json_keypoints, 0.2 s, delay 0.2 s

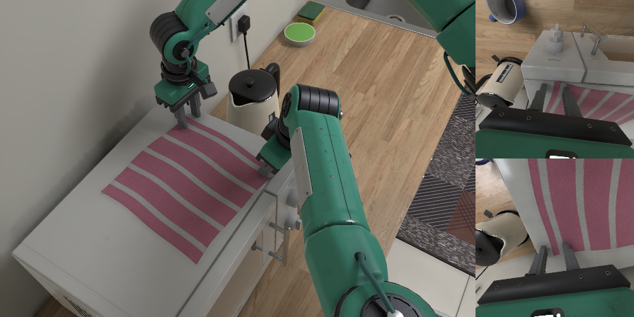R 557 -516 283, 0 0 -100, 80 60 0, 31. L 422 -348 286, 22 -27 -94, 78 62 1, 32. Camera 575 164 1000, -10 -60 -79, -97 23 -5
{"right": {"points": [557.2, -515.5, 403.4, 537.1, -531.2, 283.4, 577.6, -500.4, 283.4]}, "left": {"points": [395.5, -315.7, 398.4, 442.6, -331.4, 286.1, 401.9, -363.7, 285.5]}}

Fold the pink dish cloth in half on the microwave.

{"right": {"points": [563.2, -512.5, 400.0, 549.6, -522.5, 280.2, 574.0, -504.0, 279.8]}, "left": {"points": [401.4, -312.5, 395.5, 439.4, -335.3, 283.0, 416.1, -353.8, 282.8]}}
